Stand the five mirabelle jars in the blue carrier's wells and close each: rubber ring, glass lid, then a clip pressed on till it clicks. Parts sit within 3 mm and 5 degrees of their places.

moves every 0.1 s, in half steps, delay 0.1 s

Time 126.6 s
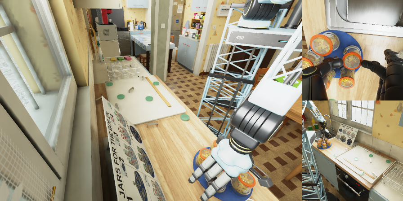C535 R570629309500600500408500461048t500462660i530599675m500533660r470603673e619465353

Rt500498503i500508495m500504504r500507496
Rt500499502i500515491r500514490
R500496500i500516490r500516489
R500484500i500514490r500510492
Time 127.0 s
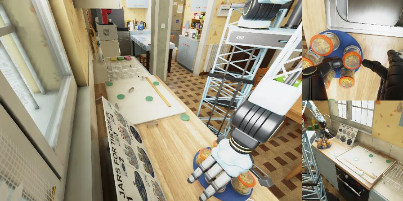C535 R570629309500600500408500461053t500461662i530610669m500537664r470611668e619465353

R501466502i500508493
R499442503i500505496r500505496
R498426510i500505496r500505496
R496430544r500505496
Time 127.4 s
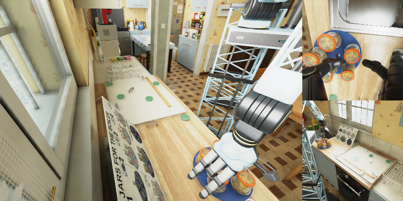C535 R570620309500600500408500461053t500461662i530617663m500537664r470617664e621459355

R492444583500498500500i500505496r500505496
R487470611i500504496r500505495
R486494623502498499500
R487514625502496499500i500504497r500504496e443468539
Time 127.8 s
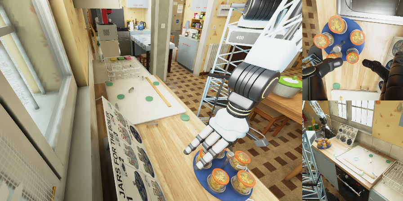C535 R568611328499600499408499460053t500461662i530622660m500537664r470621660e617443363

R488520622502496499500i500503497r500503497
R487524625502496499500i500503497r500503497
R486526623502496499500
R488530618r500503497
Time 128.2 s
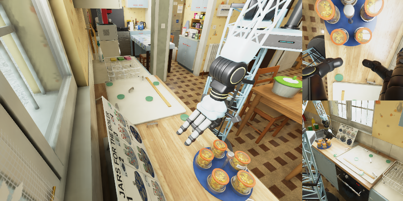C535 R565615355499600500410499457053t500461662i530624657m500537664r470619662e603437373

R490532608502496499500r500503497
R490532603r500503497
R489532602499498498500r500503497
R489534600499498498500r500503497
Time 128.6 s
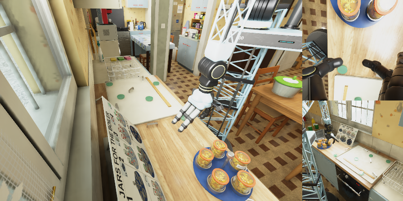C535 R563622378499600500411500455053t500461662i530624657m500537664r470617664e583438385

R488536598r500504496
R491538596500498500500
R493540589500498500500r500506495
R492544583
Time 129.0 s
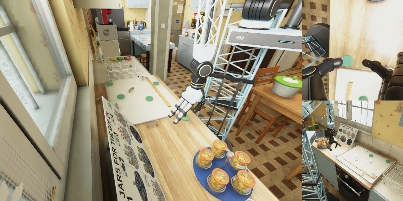C535 R561630399500600500411500454053t500461662i530624657m500537664r470615665e562444402

R493542561
R498534534r500505496
R501522513r500505496
Rr500505496
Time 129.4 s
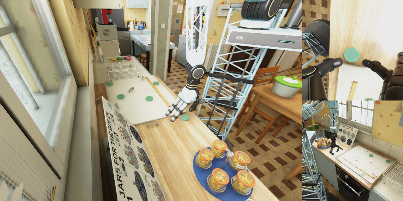C535 R560638410500600500411500454053t500461662i530624657m500537664r470619662e550453413

R500502500r500505496
hold
hold
R500522500
R500540500r500502498
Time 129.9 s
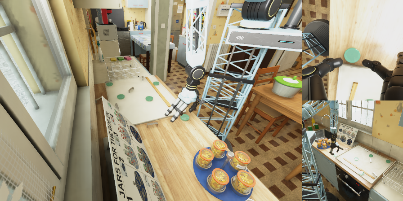C535 R560639410500600500411500454053t500461662i530624657m500537664r470623658e550454414

R500542500
R500528500
R500516500
R500510500r500503497
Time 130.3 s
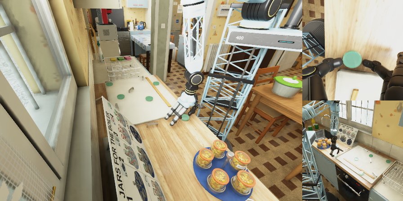C535 R560647410500600500411500454053t500461662i530624657m500537664r470623659e547462413

hold
hold
Rm500499500r500502498
Rt500503499i500498501m500496499r500501499
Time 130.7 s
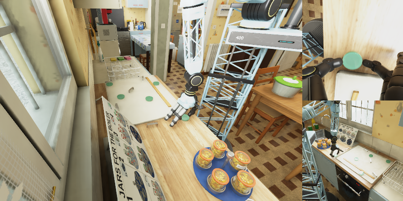C535 R560648410500600500411500454053t500461661i530624657m500537664r470622659e546463413

Rt500504499i500493506m500494498r500498501
R500500500i500493506r500497503
R500498500i500494505r500497503
R500496500i500492506r500498501
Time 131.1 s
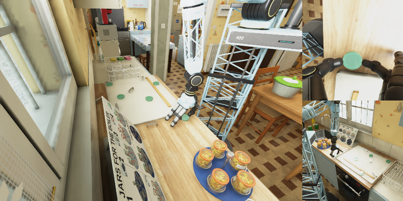C535 R560648410500600500411500454051t500462661i530618662m500536663r470618663e546463413

R500496500i500492505
Ri500493505
R500496500t500502499r500503498
R500492500t500502499i500498502
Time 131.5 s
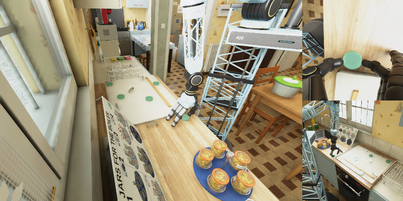C535 R560647410500600500411500454049t500463661i530610668m500535663r470611668e547462413

R500488500i500498501m500496499r500504497
R503478501t500503499i500497502m500495498r500501499
R500470500t500504499i500496502m500494498r500498501
R500476500t500505498i500494503m500493497r500496503
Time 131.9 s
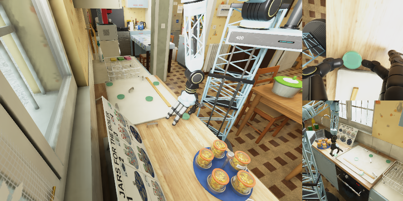C535 R560644410500600500411500454049t500463660i530607670m500535663r470614666e548460413

Ri500493504r500493505
Ri500493504r500493505
Ri500493503r500497502
R501496497i500495502r500499500
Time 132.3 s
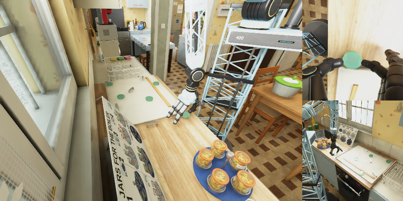C535 R560642410500600500411500454048t500463660i530599674m500534662r470607671e549457413

R502480486i500497501
R501462469i500499501r500498501
R502452437502496499500r500495503
R507452411502490499500r500494503
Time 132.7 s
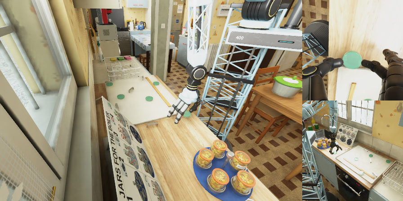C535 R560636406500600500412500453049t500463660i530596676m500534662r470606671e552452411

R507456396504484498500
R507462396503482497500t500506498i500499500r500497502
R505466392503478497500r500496502e595476419
R506468389505474497500e593484424
